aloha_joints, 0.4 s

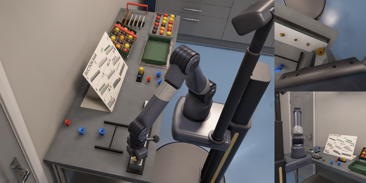R joints -56 41 90 0 49 -165, 312 375 86, 0 0 -100, -66 75 0, 36. Torso joints 554. Base. Camera 204 1053 1213, 13 -70 -71, -97 -22 5
[-0.977, 0.716, 1.574, 0.001, 0.847, -2.887, 0.32, 0.554, 0.000, 0.000, 0.000]

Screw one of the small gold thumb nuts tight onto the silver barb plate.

[-0.978, 0.715, 1.575, 0.001, 0.848, -2.885, 0.14, 0.554, 0.000, 0.000, 0.000]
